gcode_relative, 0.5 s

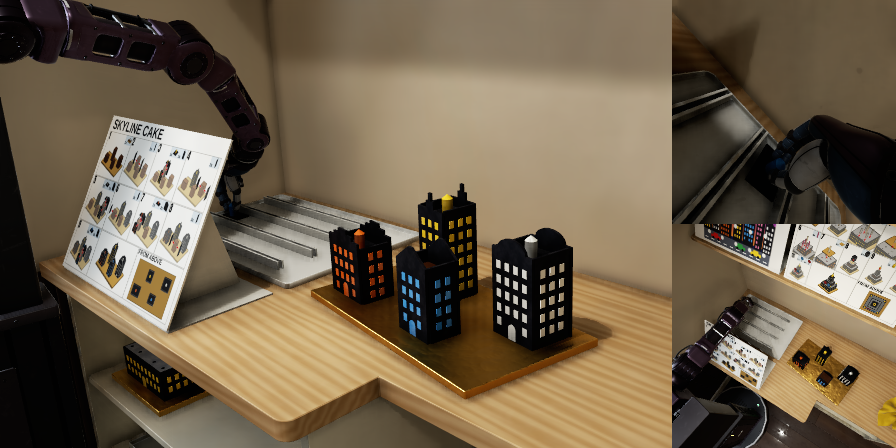R 344 -596 30, 7 -6 -100, 98 21 5, 12, tips 13 24 104, 20 47 105, 6 49 105, -8 34 55, -18 33 50. Base. Camera -1147 10 486, 82 -48 -31, -52 -85 -8

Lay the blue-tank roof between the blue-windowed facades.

G91 G1 X0.5 Y-1.5 Z35.8 A0.1 B0.0 C0.5 S7.8
M100 (thumb) -0.1 1.0 0.9
M100 (ring) 0.0 0.0 -1.0
